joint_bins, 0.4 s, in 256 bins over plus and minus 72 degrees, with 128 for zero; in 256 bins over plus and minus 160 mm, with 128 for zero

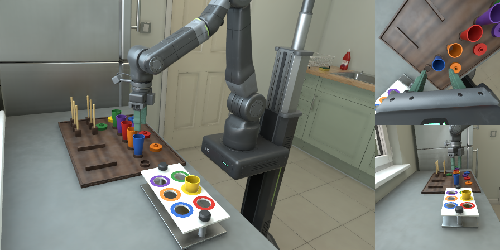R joints -4 28 93 0 59 42, 503 -34 139, 0 1 -100, -62 -79 0, 56. Torso joints 455. Base. Camera 836 800 523, -49 -78 -39, -86 50 9

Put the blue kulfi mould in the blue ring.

129 130 129 128 126 127 129 128 128 128 128
